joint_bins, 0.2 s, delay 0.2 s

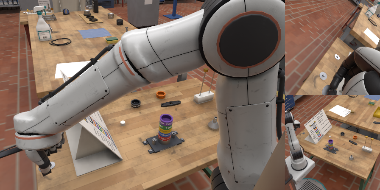R joints -59 10 120 -63 41 79, 412 423 164, 0 0 -100, 99 17 0, 0, tips 24 52 155, 26 79 157, 9 62 96, -14 58 86, -30 57 78. Torso joints 505. Base. Camera -100 295 725, 78 -30 -55, -34 -94 3

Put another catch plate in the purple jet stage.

128 117 118 138 146 102 0 128 128 128 128 128 128 128 128 128 128 128 128 128 128 128 128 128 128 128
